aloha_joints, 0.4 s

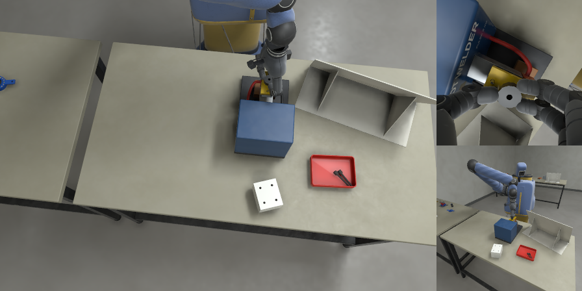R joints 131 15 -104 121 -67 31 3, 553 73 162, 1 0 -100, -97 -23 -1, 23, tips 0 -25 158, 15 20 159, -15 20 159. Torso joints 495. Base. Camera 1124 -106 1192, -32 0 -95, 3 100 -1
[2.279, 0.266, -1.823, 2.103, -1.167, 0.546, 0.059, 0.15, 0.000, -0.025, 0.158, 0.015, 0.020, 0.159, -0.015, 0.020, 0.159, 0.495, 0.000, 0.000, 0.000]

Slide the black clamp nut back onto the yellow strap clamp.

[2.232, 0.276, -1.768, 2.103, -1.231, 0.529, 0.839, 0.05, 0.000, -0.018, 0.156, 0.015, 0.014, 0.157, -0.015, 0.014, 0.157, 0.494, 0.000, 0.000, 0.000]
